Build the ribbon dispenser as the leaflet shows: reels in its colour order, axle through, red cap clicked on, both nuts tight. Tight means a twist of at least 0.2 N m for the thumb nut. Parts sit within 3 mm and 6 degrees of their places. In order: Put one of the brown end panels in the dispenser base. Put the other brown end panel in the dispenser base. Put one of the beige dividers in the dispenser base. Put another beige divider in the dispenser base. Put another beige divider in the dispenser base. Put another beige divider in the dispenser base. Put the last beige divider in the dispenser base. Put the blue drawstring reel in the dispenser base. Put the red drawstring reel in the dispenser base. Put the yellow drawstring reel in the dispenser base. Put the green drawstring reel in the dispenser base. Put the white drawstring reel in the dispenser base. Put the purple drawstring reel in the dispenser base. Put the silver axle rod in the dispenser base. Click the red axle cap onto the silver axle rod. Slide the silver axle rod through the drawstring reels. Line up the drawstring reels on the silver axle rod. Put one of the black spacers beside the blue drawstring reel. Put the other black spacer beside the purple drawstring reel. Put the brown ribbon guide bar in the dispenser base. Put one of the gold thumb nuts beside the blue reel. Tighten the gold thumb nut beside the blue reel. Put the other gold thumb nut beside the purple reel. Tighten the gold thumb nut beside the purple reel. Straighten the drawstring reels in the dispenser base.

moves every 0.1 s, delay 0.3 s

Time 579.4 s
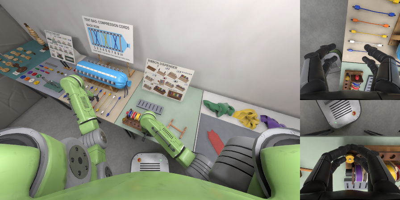C557 R500687301500600499409500541000t518497645i518506645m482516646r482482646e553619245 L397656344487599510528494596070t518543647i518457647m482457647r482543647e439619272 E500557

R499499500500512500500
R500498500500512500500
R500498500500511500500
R500498500501510500500
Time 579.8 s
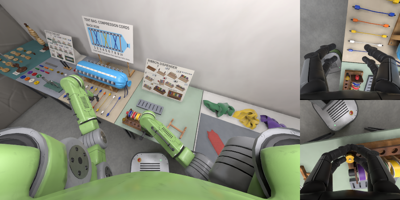C557 R500687302500600499416500555000t518497645i518506645m482516646r482482646e552618246 L397656344487599510528494596070t518543647i518457647m482457647r482543647e439619273 E500557

R500498499501508500500
R501499499500505500500
R501499499500503500500
hold
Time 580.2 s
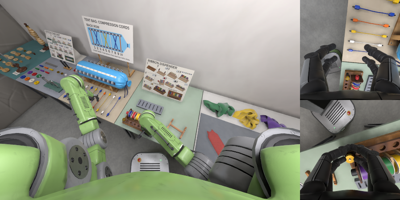C557 R499687302500600500425500566000t518497645i518506645m482517646r482482646e552618246 L397656344487599510528494596070t518543647i518457647m482457647r482543647e439619273 E500557

hold
hold
hold
hold
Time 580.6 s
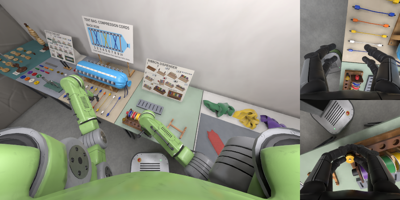C557 R499687302500600500426500567000t518497645i518506645m482517646r482482646e552618246 L397656344487599510528494596070t518543647i518457647m482457647r482543647e439619273 E500557

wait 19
R501498500500504500500
R500498500500506500500e499503501 Le500499500
R500498500501509500500
R500498500501510500500
R500498500500509500500
R501498499500508500500
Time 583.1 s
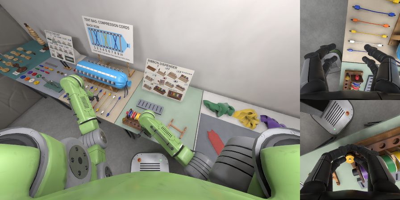C557 R499686302500600499429500571000t518497645i518506645m482517646r482482646e552618246 L398656344488599510529494596070t518543647i518457647m482457647r482543647e439618273 E500557

R501498499
hold
hold
hold
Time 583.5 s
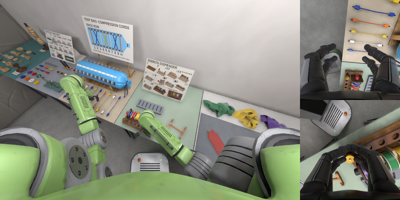C557 R498686302500600500437500578000t518497645i518506645m482517646r482482646e551618246 L398656344487599510528494596070t518543647i518457647m482457647r482543647e439618272 E500557

hold
Rt500523485i500465475m500460476r500538478
Rt500507494i500483489m500476488r500523489
Rt500483501i500512500m500502499r500498499
Rt500475502i500527502m500515501r500485501
Rt500475502m500517500r500483501
Rt500483501i500520502m500516500r500485501
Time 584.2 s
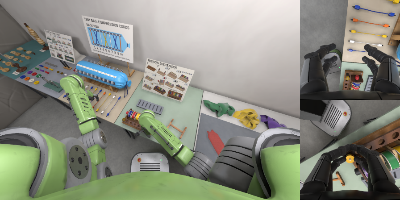C557 R499686302500600500437500578000t518493644i518505644m482518646r482481646e551618246 L398656344487599510528494596070t518543647i518457647m482457647r482543647e439618272 E500557

Rm500507500r500494500
Rm500501500r500499500
Rr500501500
hold
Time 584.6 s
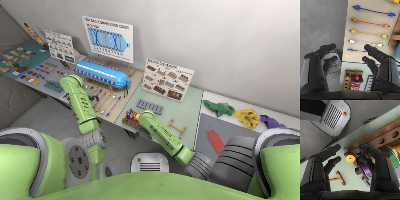C557 R499686302500600500438500579048t518468646i518532647m482535646r482465647e551618246 L397656344487599510528494596070t518543647i518457647m482457647r482543647e439618273 E500557

Rm500499500r500501500
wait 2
R500495498
R500491497
R501486496e502498498 Le500499500
R503481496499500501500t500497500i500503500m500503500r500497500
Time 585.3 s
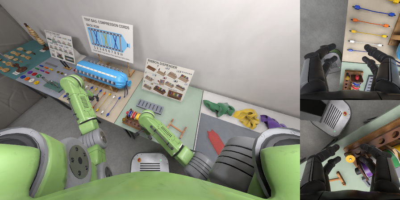C557 R498685302500600500438500579050t518467646i518533647m482533647r482467647e551618246 L397656344487599510528494596070t518543647i518457647m482457647r482543647e439618273 E500557

R508479494497500504500
R514479492495499506500
R522481492494499507500t500495500i500505500m500505500r500495500
R528483493493499508500t500497500i500503500m500503500r500497500
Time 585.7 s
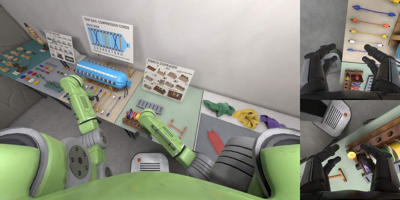C557 R500678300497600498438500579054t518465646i518535647m482535647r482465647e553615244 L397656344487599510529494596070t518543647i518457647m482457647r482543647e439618273 E500557

R533486495493499508500t500495500i500506500m500506500r500494500
R536489498494500507500t500498500i500503500m500503500r500498500
R537492499494500506500t500495500i500506500m500506500r500494500
R535494500495500505500t500498500i500502500m500502500r500498500
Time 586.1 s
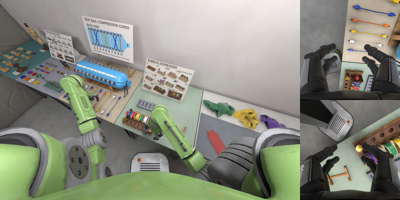C557 R510670298485598489437499578062t518461646i518539647m482539647r482461647e556611237 L397656344487599510528494596070t518543647i518457647m482457647r482543647e439618273 E500557

R528495500496500504500t500496500i500504500m500504500r500495500
R519496500497500502500r500497500
R509497500
R503499499499499500500
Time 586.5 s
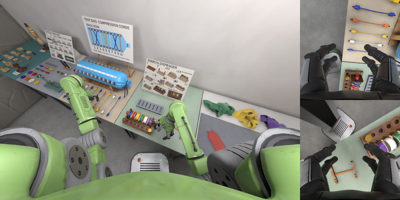C557 R524667297476595482438499578070t518457646i518543647m482543647r482457647e554611233 L397656344487599510528494596070t518543647i518457647m482457647r482543647e439618273 E500557

R501500499
hold
R500500499500501499500
R498500501501504499500e501506500 Le500499500
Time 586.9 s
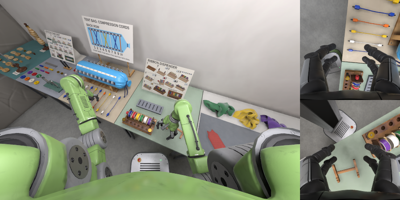C557 R527667298476595480437500578074t518455646i518545647m482545647r482455647e553611234 L397656344487599510528494596070t518543647i518457647m482457647r482543647e439618273 E500557

R496501504501507498500
R494502507501510497500
R491503510502512496500
R489504511502514496500
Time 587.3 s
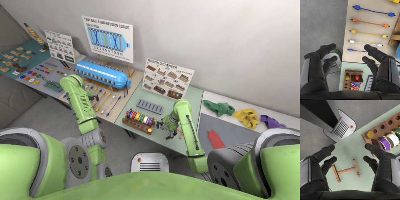C557 R526666298476595482440500580074t518455646i518545647m482545647r482455647e553612234 L397655344487599510528494596070t518543647i518457647m482457647r482543647e439617273 E500557

R489503511502515496500
R489502511503514496500
R489503511503514496500
R489503511503514496500
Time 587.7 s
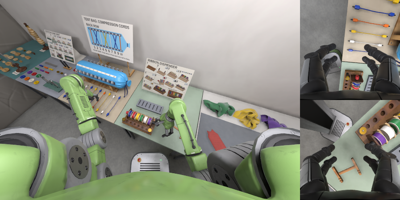C557 R521668304480597488459502591074t518455646i518545647m482545647r482455647e554613237 L397655344487599510528494596070t518543647i518457647m482457647r482543647e439617273 E500557

R490504511502515496500
R489504511502515496500
R488503511501514496500t500501500m500499500r500501500
R487504511501514496500i500499500
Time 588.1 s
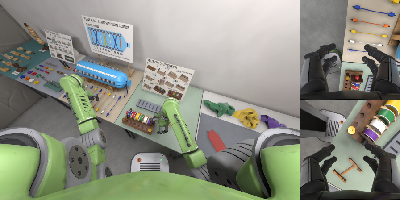C557 R517670309484599495476501597074t518455646i518545647m482545647r482455647e554614239 L397655344487599510528494596070t518543647i518457647m482457647r482543647e439617273 E500557

R488505511500515497500t500502500i500498500m500498500r500502500
R488505510500515497500t500504500i500494500m500494500r500506500
R487505510500514496500t500502500i500498500m500498500r500502500
R487505510500514496500t500503500i500496500m500495500r500505500
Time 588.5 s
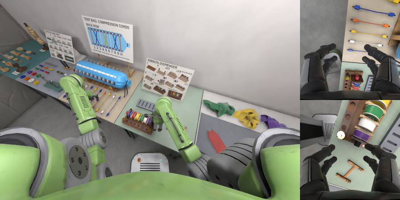C557 R511672315490599499502502600072t518456646i518544647m482544647r482455647e551614246 L397655344487599510528494596070t518543647i518457647m482457647r482543647e439617273 E500557

R488504510500515497500t500501500i500499500m500499500r500501500
R488503510501514497500i500500499m500501500
R489503509501513497500i500501500m500501500r500499500
R492502507500510498500m500501500
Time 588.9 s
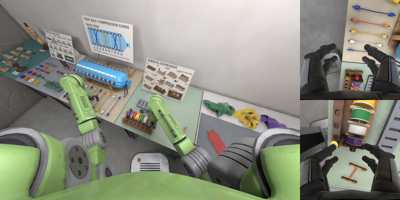C557 R506674320496600499524502597065t518459646i518540647m482540647r482460647e547614253 L397655344487599510528494596070t518543647i518457647m482457647r482543647e439617272 E500557

R495501504500507499500
R498500501
Re498514502
R501499499500500500500
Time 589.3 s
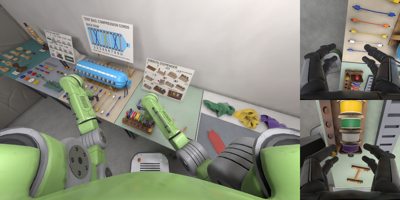C557 R502676323500600500539500592066t518459646i518541647m482541647r482459647e544613258 L398655344487599510528494596070t518543647i518457647m482457647r482543647e440617272 E500557

hold
hold
R495501502
R488502505t500499500m500501500
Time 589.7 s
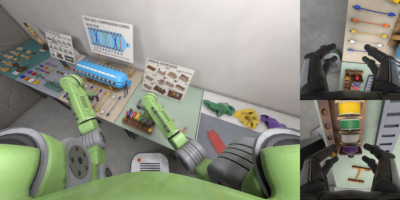C557 R502676323500600500539500592066t518459646i518542647m482541647r482459647e544614258 L397655344487599510528494596070t518543647i518457647m482457647r482543647e439617272 E500557

R483502507
R481502507r500499500
R481503506
R484504505
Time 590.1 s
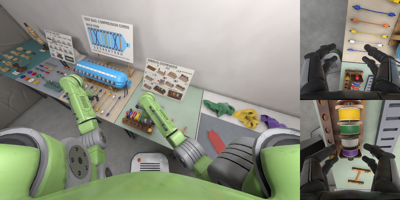C557 R497677325500600499539501592067t518459646i518542647m482541647r482459647e541614262 L397655344487599510528494596070t518543647i518457647m482457647r482543647e439617272 E500557

R491507503
R497509501
R500511499
R500510500
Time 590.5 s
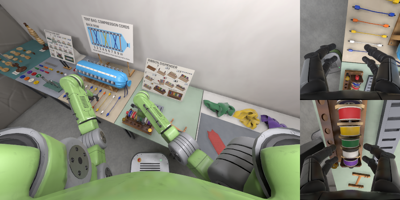C557 R491678328500600499539501592067t518458646i518542647m482541647r482458647e537614266 L398655344487599510528494596070t518543647i518457647m482457647r482543647e440617272 E500557

R501511500
R501511500
R501510499
R500506499
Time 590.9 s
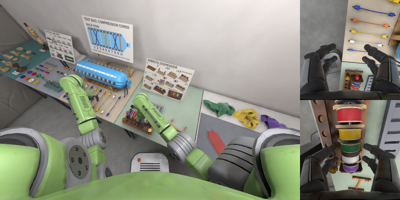C557 R490684328500600499539501592067t518458646i518542647m482541647r482458647e536616267 L397655344487599510528494596070t518543647i518457647m482457647r482543647e439617272 E500557

R501503499
hold
R501499499
hold
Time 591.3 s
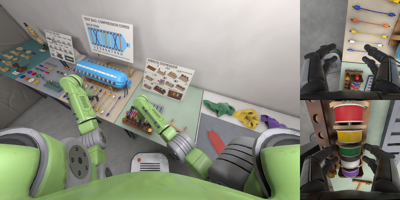C557 R490687328500600499539501592067t518458646i518541647m482541647r482458647e536617267 L398655344487599510528494596070t518543647i518457647m482457647r482543647e440617272 E500557

Rt500502500i500498500m500498500r500502500
Rt500504500i500494500m500494500r500506500
R502500499t500502500i500498500m500498500r500502500
Rt500505500i500495500m500495500r500505500
Rt500505500i500495500m500495500r500505500
hold
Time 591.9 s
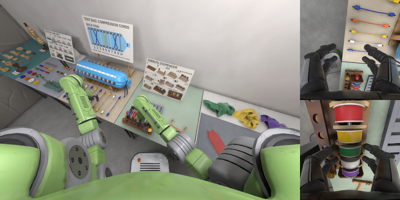C557 R490687328500600500539500592062t518461646i518539647m482539647r482461647e536617267 L397655344487599510528494596070t518543647i518457647m482457647r482543647e440617272 E500557

Rt500503500i500495499m500495499r500505499
Rt500509498i500486497m500486497r500514497
Rt500515496i500477494m500477494r500523494
Rt500516496i500477494r500523494
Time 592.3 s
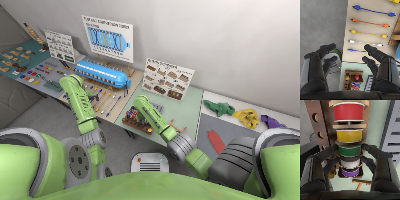C557 R490687328500600500539500592055t518465647i518535647m482535647r482465647e536617267 L397655344487599510528494596070t518543647i518457647m482457647r482543647e440617272 E500557

Rt500514497i500479495m500480495r500521495
Rt500512498i500482496m500482496r500518496
Rt500510498i500483497m500484497r500516497
Rt500509498i500485497m500485497r500515497
Rm500486498r500514498
Rt500508499i500486498m500487498r500513498
R501499498t500509499m500486498r500514498
R502499498m500486497r500514497
Ri500486497
R502500499
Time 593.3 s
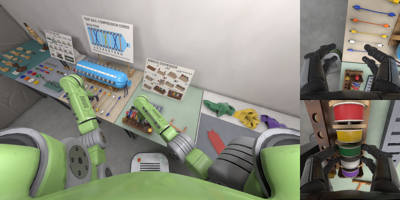C557 R490687328500600500539500592052t518465646i518534646m482534646r482466646e536617267 L398655344487599510528494596070t518543647i518457647m482457647r482543647e440617272 E500557

Ri500487498m500487498r500513498
hold
Rt500508499i500488498m500488498r500512498
Ri500488498
Rt500506499i500491499m500491499r500509499
Rt500502500i500497500m500497500r500503500
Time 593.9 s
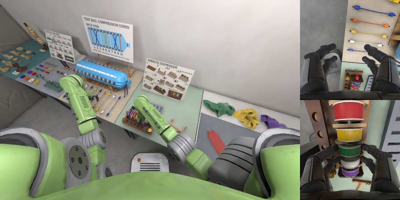C557 R491687328500600500539500592055t518464647i518536647m482536647r482464647e536617266 L397655344487599510528494596070t518543647i518457647m482457647r482543647e440617272 E500557

Rt500499500i500501500m500501500r500499500
Ri500501500m500501500r500499500
Rt500498500i500502500m500502500r500498500
Rt500498500i500502500m500502500r500498500
Rt500494500i500506500m500506500r500494500
R501499499m500506500r500494500
hold
Rt500498500
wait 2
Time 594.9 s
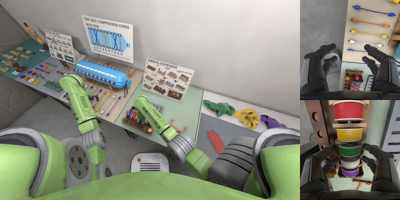C557 R491687328500600500539500592066t518459647i518541647m482541647r482459647e536617266 L397655344487599510528494596070t518543647i518457647m482457647r482543647e440617272 E500557

hold
R501495499
R501490498
R502486498
R501483499
R500483500
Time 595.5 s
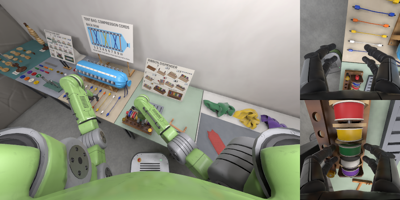C557 R491686328500600500539500592068t518458647i518542647m482542647r482458647e537617266 L397655344487599510528494596070t518543647i518457647m482457647r482543647e440617272 E500557

R497485501
R490489503
R483494506
R479498508
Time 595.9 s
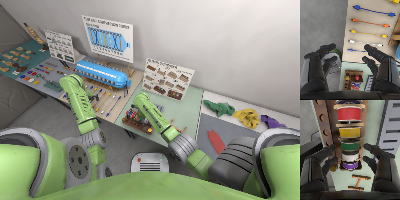C557 R490679328500600500539500592068t518458647i518542647m482542647r482458647e536614266 L397655344487599510528494596070t518543647i518457647m482457647r482543647e439617272 E500557

R477499509
R477500509
R480501508
R488504505
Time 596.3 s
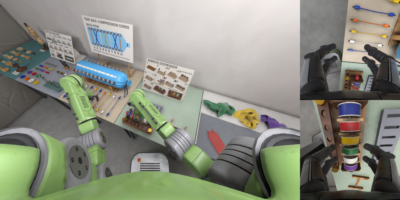C557 R484677331500600499539500592068t518458647i518542647m482542647r482458647e532612271 L397655344487599510528494596070t518543647i518457647m482457647r482543647e439617272 E500557

R495508502
R499511500
R501512499
R501512499
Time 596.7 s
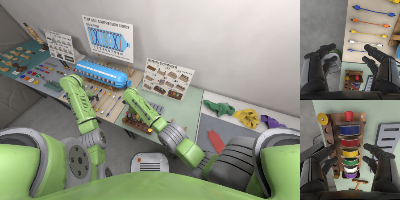C557 R475679334500600499539501592068t518458647i518542647m482542647r482458647e526611276 L398655344487599510528494596070t518543647i518457647m482457647r482543647e440617272 E500557

R501512499
R500510499
R500508499
hold
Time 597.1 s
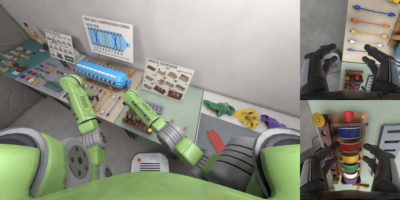C557 R475684335500600499539501592068t518458647i518542647m482542647r482458647e525613277 L398655344487599510528494596070t518543647i518457647m482457647r482543647e440617272 E500557

R501500499
hold
hold
Rt500503500i500497500m500497500r500503500
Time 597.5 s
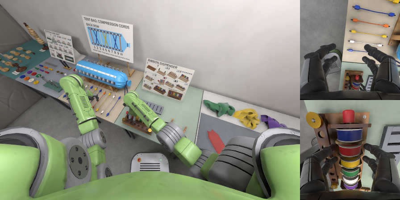C557 R475687335500600500539500592068t518458647i518542647m482542647r482458647e525614277 L398655344487599510528494596070t518543647i518457647m482457647r482543647e440617272 E500557

Rt500504500i500494500m500494500r500506500
Rt500502500i500498500m500498500r500502500
Rt500505499i500493499m500493499r500507499
Rt500503500i500497500m500497500r500503500
Rt500505500i500495500m500495500r500505500
Rt500501500i500497500
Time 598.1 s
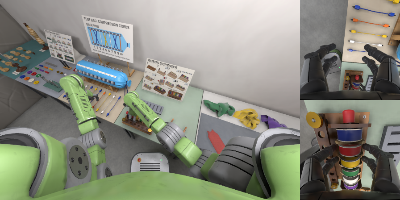C557 R475687335500600500539500592062t518460647i518538647m482539647r482461647e525614277 L398655344487599510528494596070t518543647i518457647m482457647r482543647e440617272 E500557

Rt500506499i500489498m500490498r500510498
Rt500512498i500481496m500481496r500519496
Rt500516497i500476494m500476494r500524494
Rt500515497i500478495m500478495r500522495
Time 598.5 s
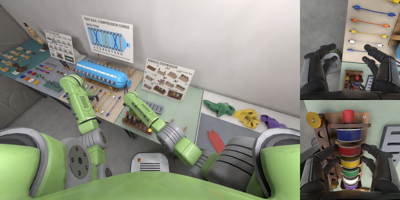C557 R475687335500600500539500592055t518464647i518536647m482536647r482465647e525614277 L398655344487599510528494596070t518543647i518457647m482457647r482543647e440617272 E500557

Rt500512497i500481496m500481496r500519496
Rt500509498i500484497m500484497r500515497
Rt500508499i500487498m500487498r500513498
Rt500507499i500488498m500488498r500511498
Rt500506499i500489498m500489498
R502500499r500511498
R502500498
hold
R502500498
hold
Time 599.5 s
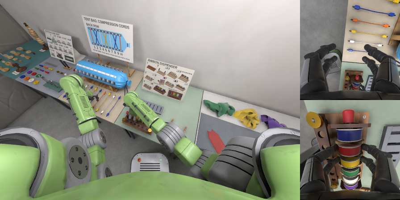C557 R475687335500600500539500592052t518465646i518534646m482534646r482466646e525614277 L398655344487599510528494596070t518543647i518457647m482457647r482543647e440617272 E500557

R502500498
hold
hold
Rt500506499i500491499m500491499r500509499
Rt500502500i500497500m500497500r500503500
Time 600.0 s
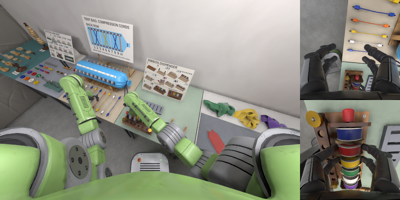C557 R475687334500600500539500592053t518465646i518534646m482534646r482466646e525614276 L398655344487599510528494596070t518543647i518457647m482457647r482543647e440617272 E500557

Rt500499500i500501500m500501500r500499500
Rt500498500i500501500m500501500r500499500
Rt500498500i500501500m500502500r500498500
Rt500497500i500502500m500502500r500497500
